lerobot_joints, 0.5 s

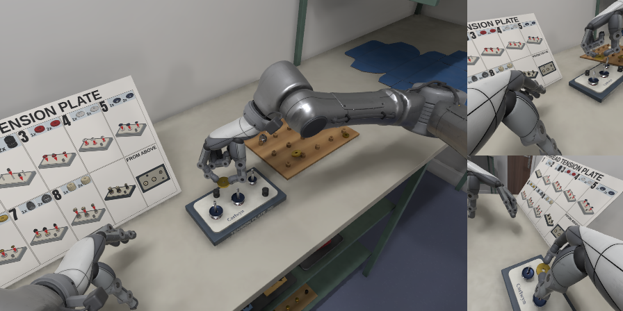R joints 46 57 -41 131 67 -68 46, 550 -114 109, -18 24 -95, 83 56 -2, 9, tips 17 34 122, 19 69 124, 7 48 69, -11 45 62. L joints 62 75 -72 117 -106 26 -134, 532 127 78, -6 -45 -89, -91 40 -14, 104, tips 9 10 133, 25 -112 135, 6 -113 135, -11 -113 131. Torso joints 680. Base. Camera 189 160 601, 56 -47 -68, -67 -74 -4
{"right_j1.pos": 46.1, "right_j2.pos": 56.8, "right_j3.pos": -41.3, "right_j4.pos": 130.5, "right_j5.pos": 66.6, "right_j6.pos": -68.2, "right_j7.pos": 46.1, "right_grip.pos": 8, "right_thumb_x.pos": 17.0, "right_thumb_y.pos": 33.8, "right_thumb_z.pos": 121.9, "right_index_x.pos": 18.7, "right_index_y.pos": 69.0, "right_index_z.pos": 123.9, "right_middle_x.pos": 6.6, "right_middle_y.pos": 48.1, "right_middle_z.pos": 69.3, "right_ring_x.pos": -10.6, "right_ring_y.pos": 45.3, "right_ring_z.pos": 62.0, "left_j1.pos": 62.2, "left_j2.pos": 74.8, "left_j3.pos": -71.6, "left_j4.pos": 117.2, "left_j5.pos": -106.1, "left_j6.pos": 26.2, "left_j7.pos": -133.7, "left_grip.pos": 100, "left_thumb_x.pos": 8.8, "left_thumb_y.pos": 9.9, "left_thumb_z.pos": 133.1, "left_index_x.pos": 24.9, "left_index_y.pos": -112.5, "left_index_z.pos": 134.8, "left_middle_x.pos": 6.5, "left_middle_y.pos": -112.6, "left_middle_z.pos": 135.3, "left_ring_x.pos": -11.4, "left_ring_y.pos": -113.3, "left_ring_z.pos": 131.3, "t1.pos": 679.8, "forward.pos": 0.0, "left.pos": 0.0, "turn_left.pos": 0.0}

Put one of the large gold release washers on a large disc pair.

{"right_j1.pos": 47.3, "right_j2.pos": 52.1, "right_j3.pos": -44.4, "right_j4.pos": 130.0, "right_j5.pos": 62.5, "right_j6.pos": -69.5, "right_j7.pos": 49.0, "right_grip.pos": 0, "right_thumb_x.pos": 16.8, "right_thumb_y.pos": 37.8, "right_thumb_z.pos": 120.8, "right_index_x.pos": 19.3, "right_index_y.pos": 64.6, "right_index_z.pos": 122.3, "right_middle_x.pos": 6.6, "right_middle_y.pos": 48.1, "right_middle_z.pos": 69.2, "right_ring_x.pos": -10.6, "right_ring_y.pos": 45.4, "right_ring_z.pos": 62.0, "left_j1.pos": 62.1, "left_j2.pos": 74.8, "left_j3.pos": -71.6, "left_j4.pos": 117.2, "left_j5.pos": -106.2, "left_j6.pos": 26.2, "left_j7.pos": -133.7, "left_grip.pos": 100, "left_thumb_x.pos": 8.8, "left_thumb_y.pos": 9.9, "left_thumb_z.pos": 133.1, "left_index_x.pos": 24.9, "left_index_y.pos": -112.5, "left_index_z.pos": 134.8, "left_middle_x.pos": 6.5, "left_middle_y.pos": -112.6, "left_middle_z.pos": 135.3, "left_ring_x.pos": -11.4, "left_ring_y.pos": -113.3, "left_ring_z.pos": 131.3, "t1.pos": 679.8, "forward.pos": 0.0, "left.pos": 0.0, "turn_left.pos": 0.0}
